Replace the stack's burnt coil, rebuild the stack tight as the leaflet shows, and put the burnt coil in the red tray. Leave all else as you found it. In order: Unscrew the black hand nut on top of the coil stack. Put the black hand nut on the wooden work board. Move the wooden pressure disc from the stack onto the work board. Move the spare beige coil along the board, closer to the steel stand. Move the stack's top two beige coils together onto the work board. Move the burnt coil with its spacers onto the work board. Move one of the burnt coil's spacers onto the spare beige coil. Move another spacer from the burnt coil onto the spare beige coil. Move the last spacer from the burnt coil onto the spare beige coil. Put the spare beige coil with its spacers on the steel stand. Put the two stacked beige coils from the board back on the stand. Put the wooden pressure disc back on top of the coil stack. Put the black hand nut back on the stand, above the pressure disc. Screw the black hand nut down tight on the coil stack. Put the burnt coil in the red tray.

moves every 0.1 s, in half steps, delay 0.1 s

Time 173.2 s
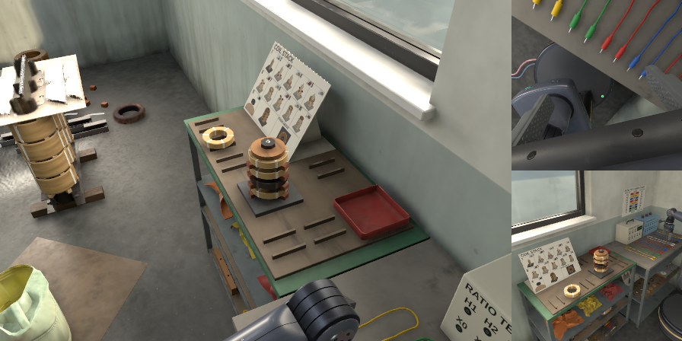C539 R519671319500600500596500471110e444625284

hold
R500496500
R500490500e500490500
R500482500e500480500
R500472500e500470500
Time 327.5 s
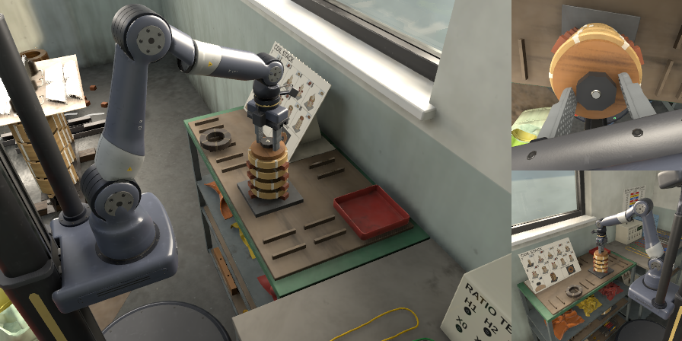C539 R505669491500600500580500440052e444571450

R499500498500390500500
R499498498500390500500
R500498500500388500500
R500498497500388500500
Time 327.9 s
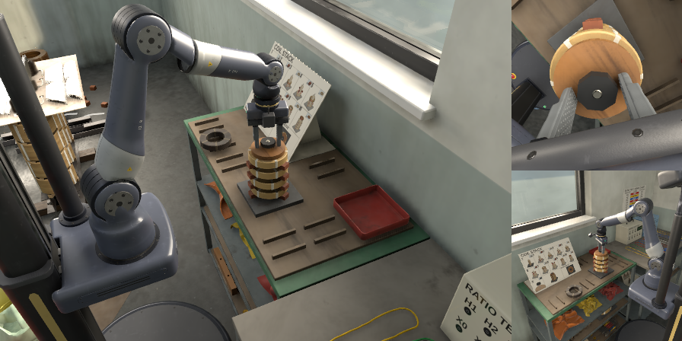C539 R505669491500600500600500509052e444571450

R499500498500388500500
R499500498500388500500
R499498498500388500500
R500498497501392502500
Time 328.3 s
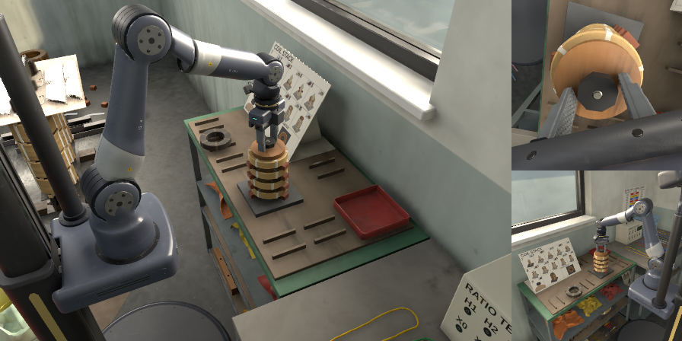C539 R505669491500600499550501586052e444571450

R500498497501390502500
R499500498500396500500
R499500498502434499500
R499498498502476499500
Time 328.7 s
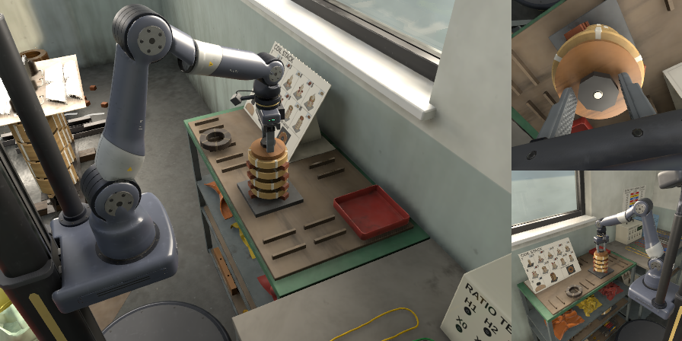C539 R505669491499600499482501598052e444571450

hold
R499500498500500500500
R499500498
R499498498500500500478
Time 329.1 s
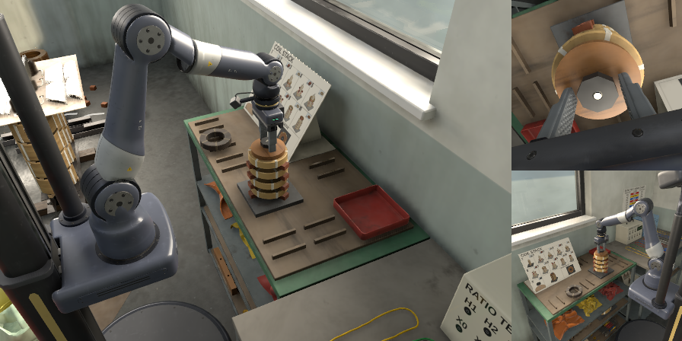C539 R505669491500600500463500593052e444571450

R499498498
hold
hold
R500500497500508500500
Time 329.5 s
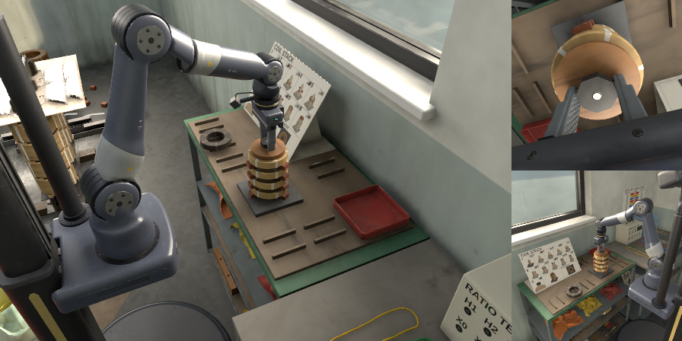C539 R505669491500600500463500593041e444571450

R500500497500546500500
R500500497500588500500
R500500497500608500500
R500500497500612500500
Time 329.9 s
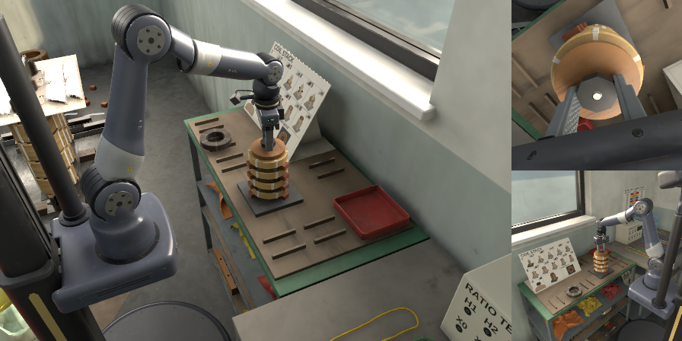C539 R505669491500600500495500600041e444571450

R500500497500612500500
R500500497500612500500
R499500496500612500500
R499500496498612501500
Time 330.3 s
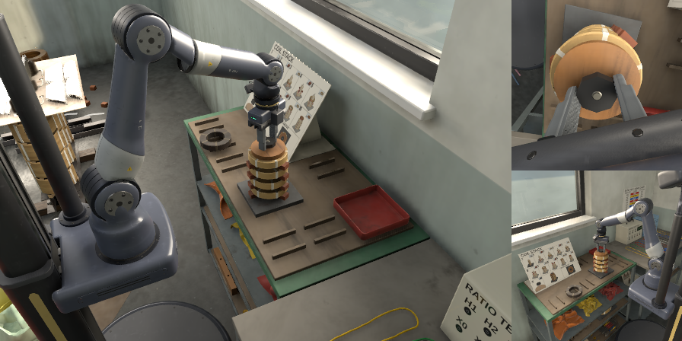C539 R505669492500600500571500570040e444571450

R499500496498614501500
R498500497500612500500
R498500497500608500500
R498500497500612500500
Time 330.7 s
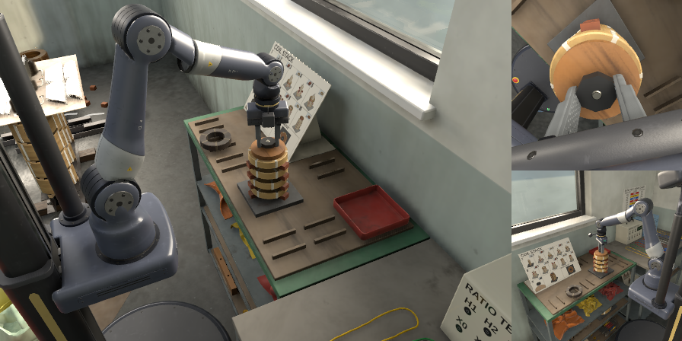C539 R505669491500600500600500494040e444571450

R498500497500612500500
R498500497500612500500
R498500497500610500500
R498500497500612500500
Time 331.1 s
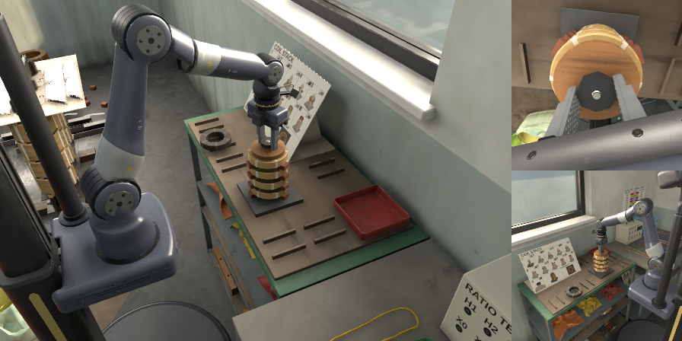C539 R505669491500600500563500422040e444571449

R498500497500610500500
R498500497500612500500
R498500497500612500500
R498500497500612500500
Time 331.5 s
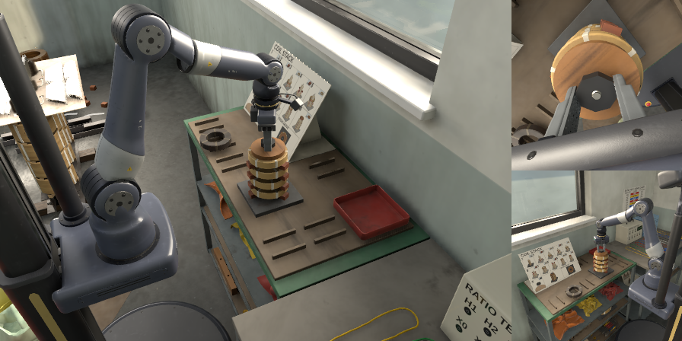C539 R505669491501600500485500401040e444571449

R498500497500610500500
R498500497500610500500
R498500497500610500500
R498500497500612500500
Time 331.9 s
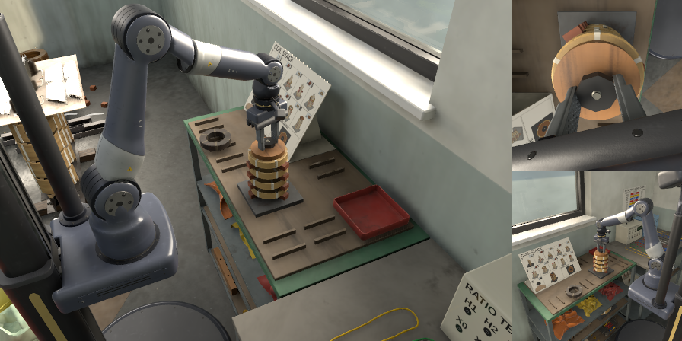C539 R505669491501600500417500445040e444571450

R498500497500612500500
R498500497500612500500
R498500497500610500500
R498500497500604500500
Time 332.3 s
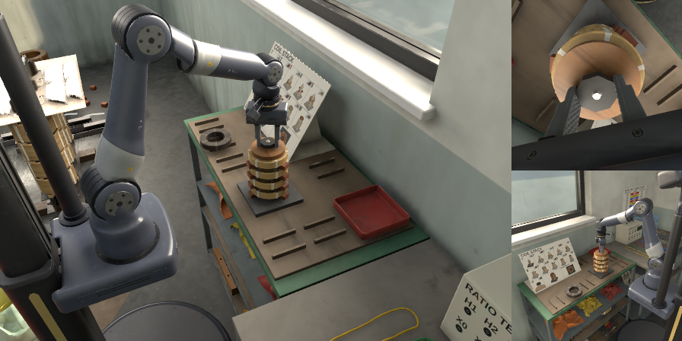C539 R505669491500600500403501526040e444571450

R498500497500566500500
R498500497500522500514
R498500497500504500512
hold
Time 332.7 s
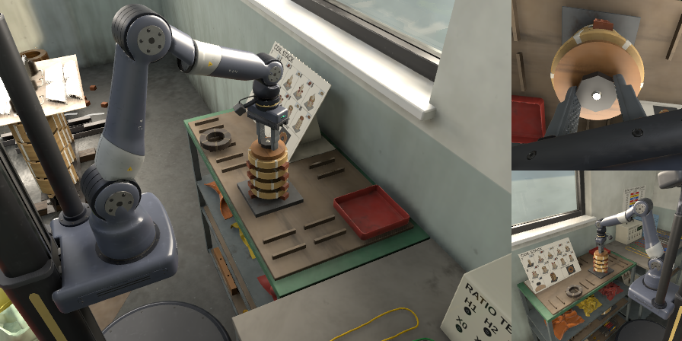C539 R505669491500600500427501569040e444571450

hold
R500498497500490500500
R500498497500452500500
R500498500500412500500
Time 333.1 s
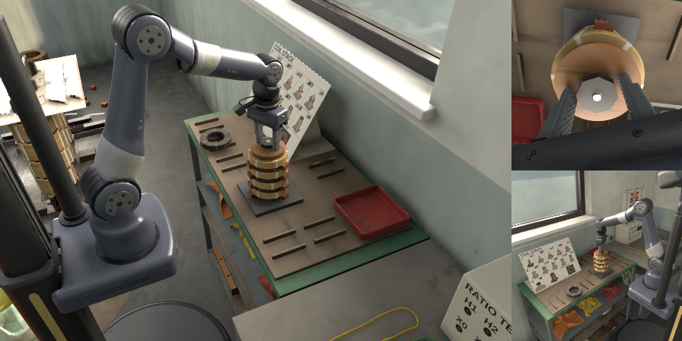C539 R505670491500600499426501567052e444571450

R500498500500392500500
R499500498500390500500
R499500498500388500500
R499498498501388502500
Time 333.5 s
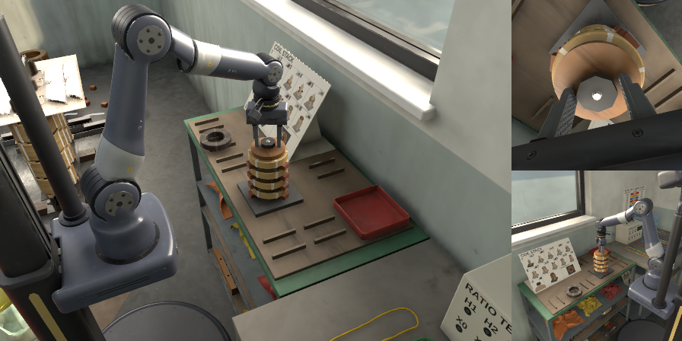C539 R505669491501600499400501501052e444571450

R499498498501388502500
R500500497500388500500
R499500498500390500500
R499498498500390500500
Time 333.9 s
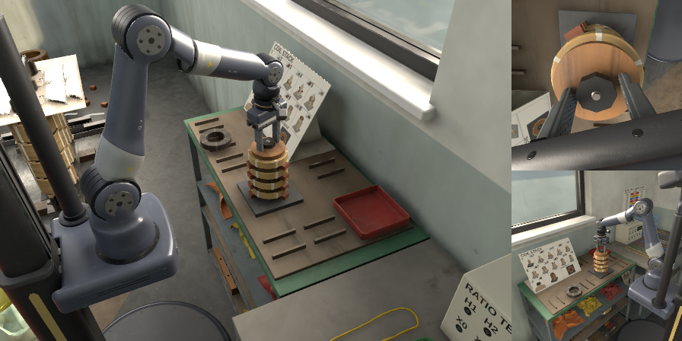C539 R505669491500600500433500426052e444571450

R499498498500390500500
R499498498501390502500
R499500498501388502500
R499500498500390500500
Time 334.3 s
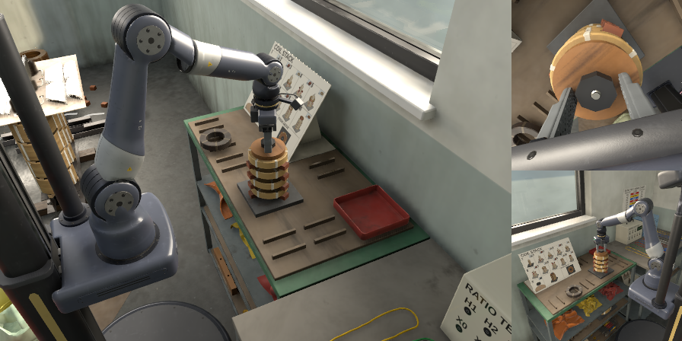C539 R505669491500600500510500400052e444571450

R499500498500390500500
R499498498500390500500
R500498497502390499500
R499498498502390499500
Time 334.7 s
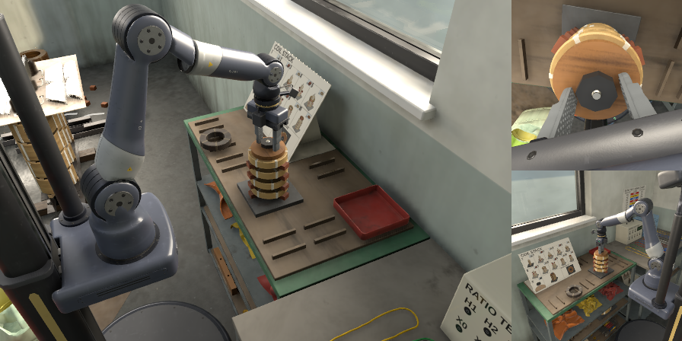C539 R505670491500600500580500441052e444571450

R499500498500388500500
R499500498500390500500
R499498498500390500500
R500498497500388500500
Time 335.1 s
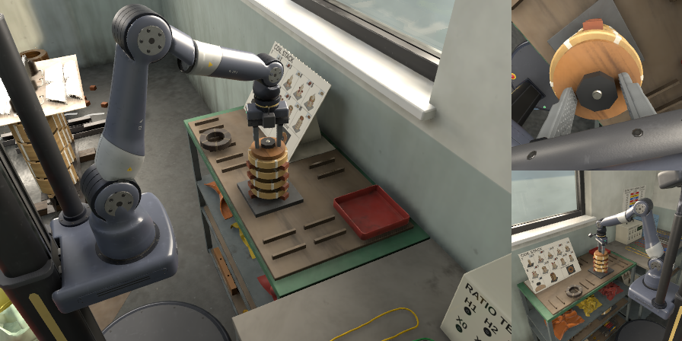C539 R505670491500600500598500520052e444571450

R500498497500388500500
R499500498500388500500
R499500498500390500500
R499500498500390500500
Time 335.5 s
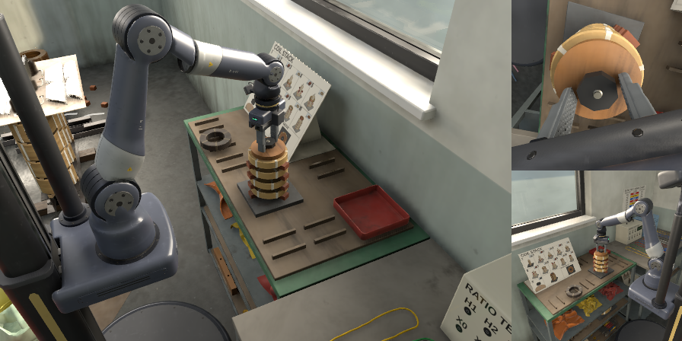C539 R505669491499600500551501586052e444571450

R499498498502388499500
R499498498502396499500
R500498497500436500500
hold
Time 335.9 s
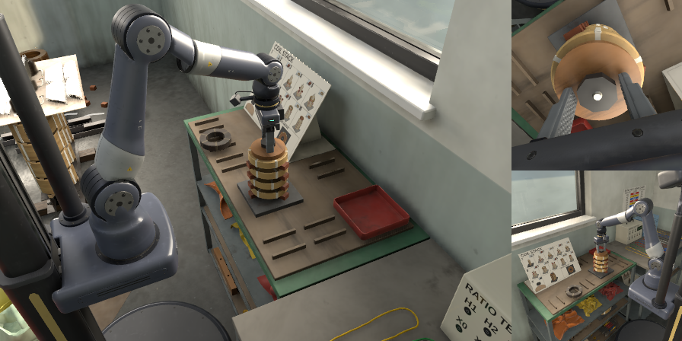C539 R505669491500600500473500596052e444571450

R499500498500496500500
hold
hold
R499498498500502500478
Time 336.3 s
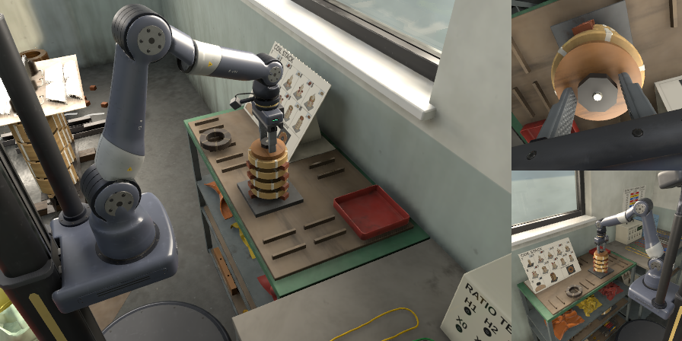C539 R505670491500600499462501593052e444571450

hold
hold
hold
R500498497500508500500
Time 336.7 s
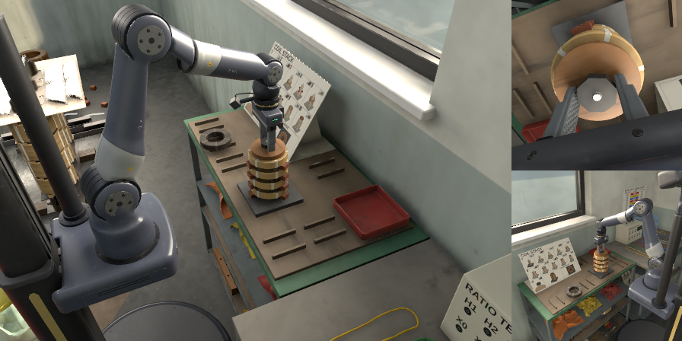C539 R505670491500600499463501593043e444571450

R500498497500546500500
R500498497500588500500
R500498497500606500500
R500498497500610500500
